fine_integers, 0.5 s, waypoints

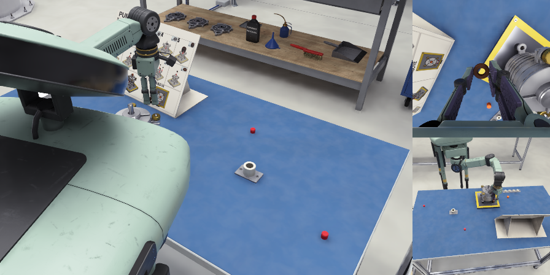R 769 158 147, 1 0 -100, -98 -22 -1, 30. Base. Camera -195 -334 796, 76 24 -61, 30 -95 0
76927,15840,14705,-24446,19622,-121,2988,0,0,0

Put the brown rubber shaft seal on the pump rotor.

65571,16167,23519,-24506,19659,-44,1776,-4,-5,-4
